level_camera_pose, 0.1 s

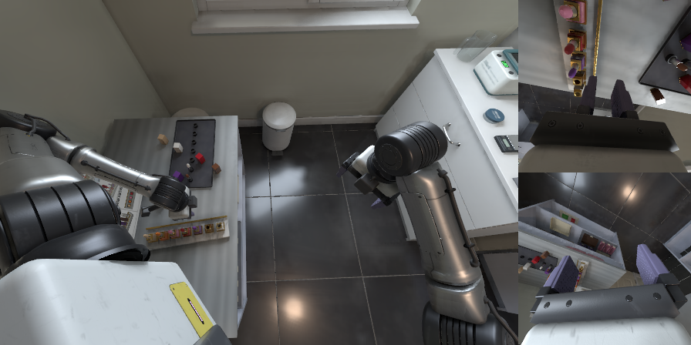R 241 474 172, 0 100 0, 65 0 -76, 94. L -245 725 176, 0 100 0, -13 0 99, 26. Base. Camera 856, 0 92 40, 100 0 0
R560618293500600500565500424094 L439681294500600500487500599026 B500500500

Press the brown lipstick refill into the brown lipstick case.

L435682305500600500490500599026
